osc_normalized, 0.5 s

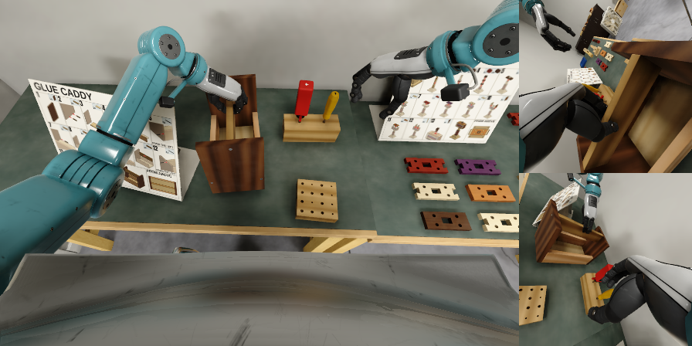R 454 -240 1118, 0 -1 -100, 73 69 -1, 53, tips 15 13 124, 21 81 125, 4 81 125. L 536 80 1019, 27 -1 -96, 5 100 0, 11, tips 19 -33 124, 20 -60 125, 5 -59 125. Base. Head 0 62. Camera 95 0 1480, 47 0 -88, 0 -100 0

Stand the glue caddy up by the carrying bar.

[0.000, 0.000, 0.000, 0.000, 0.000, 0.000, -0.10, 0.000, 0.000, 0.000, 0.000, 0.000, 0.000, 0.000, 0.000, 0.000, 0.157, 0.003, -0.044, 0.009, 0.060, 0.008, 1.00, 0.000, 0.000, 0.000, 0.000, 0.000, 0.000, 0.000, 0.000, 0.000, 0.000, 0.000, 0.000, 0.000, 0.000]
